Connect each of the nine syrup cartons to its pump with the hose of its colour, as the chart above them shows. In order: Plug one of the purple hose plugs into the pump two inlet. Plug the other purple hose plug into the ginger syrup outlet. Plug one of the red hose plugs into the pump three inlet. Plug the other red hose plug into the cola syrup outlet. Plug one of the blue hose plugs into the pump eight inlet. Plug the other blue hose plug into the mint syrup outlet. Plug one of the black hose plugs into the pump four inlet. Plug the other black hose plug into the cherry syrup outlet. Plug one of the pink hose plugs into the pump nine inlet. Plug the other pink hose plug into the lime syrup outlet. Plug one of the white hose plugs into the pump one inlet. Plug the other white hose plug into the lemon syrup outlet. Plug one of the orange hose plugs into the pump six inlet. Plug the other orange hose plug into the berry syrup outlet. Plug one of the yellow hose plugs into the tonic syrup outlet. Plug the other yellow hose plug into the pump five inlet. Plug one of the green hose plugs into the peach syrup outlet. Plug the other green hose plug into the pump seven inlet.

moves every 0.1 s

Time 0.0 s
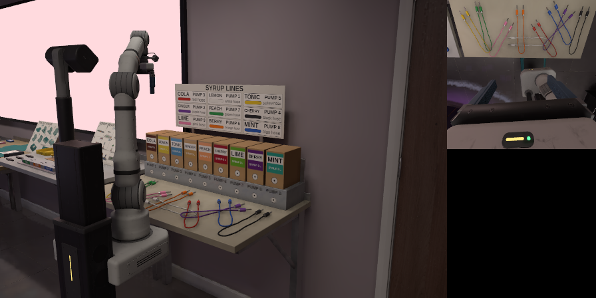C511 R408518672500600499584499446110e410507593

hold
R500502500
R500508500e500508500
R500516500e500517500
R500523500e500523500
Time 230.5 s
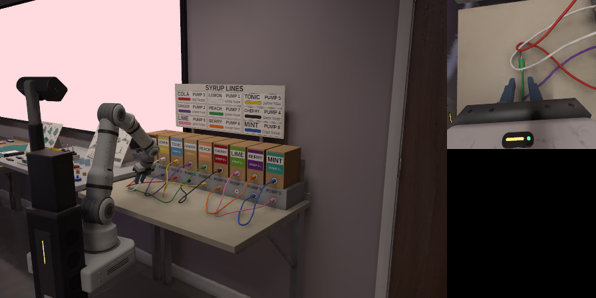C511 R383642741461587531564501577026e380539650

R501504499498500497500
R501509500495500494500
R499518502492500490500
R497526503491501488500
R496527504494501492500
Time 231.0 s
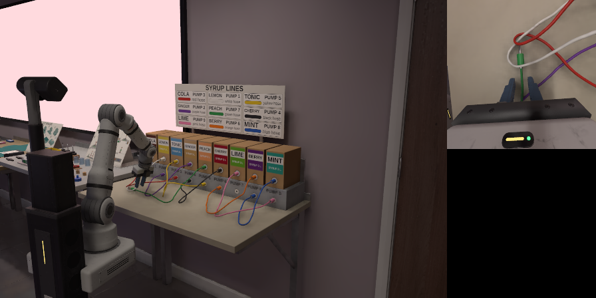C511 R383649741472593523564500577026e378541655

R495521504498500497500
R497514502
R497507502
R495503504
R492500506
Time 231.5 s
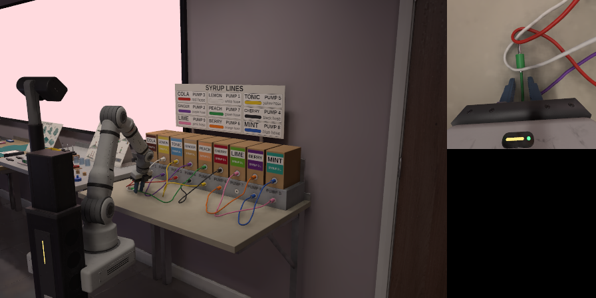C511 R381656743475594521564500577026e378543660

R490498507502500503500
R491496508505500506500
R493495507507500508500
R493494507508500509500
R491497507508500509500
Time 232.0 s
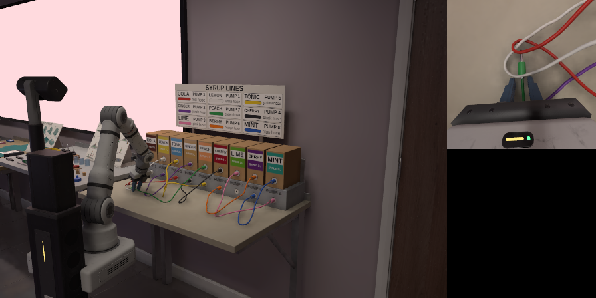C511 R376654746466589529564500577026e379543660

R491501507507500508500
R492505506505500507500
R494505505504500505500
R497504503503500503500
hold
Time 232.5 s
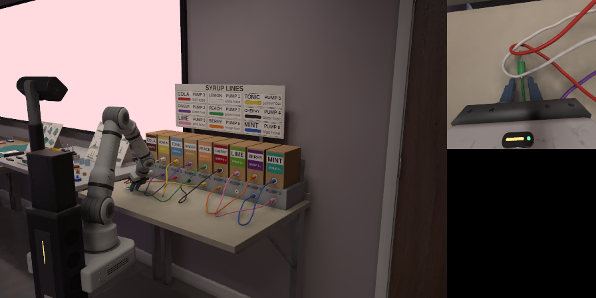C511 R373655749457582536564500577026e380544662

hold
hold
R501500499500500500497
R503499498500500500473
hold
hold
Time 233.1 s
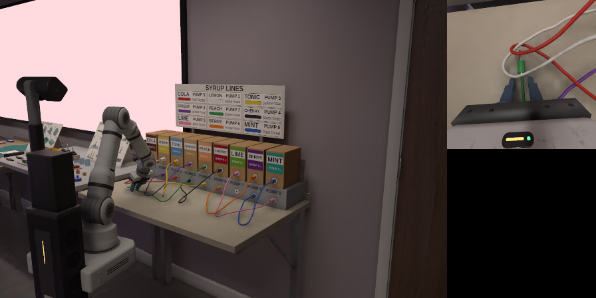C511 R374655748456582536564500577026e381544662

hold
hold
hold
hold
hold
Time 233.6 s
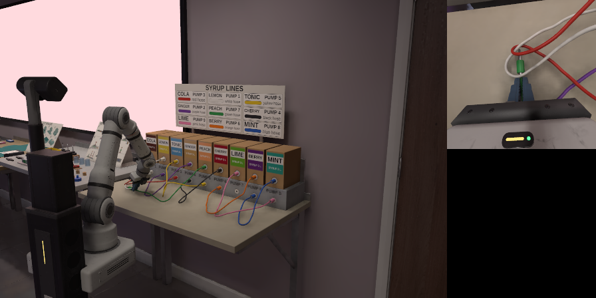C511 R374655748456582536564500577005e381544662

hold
hold
R498499497
R496499494
R492499490
R489499486
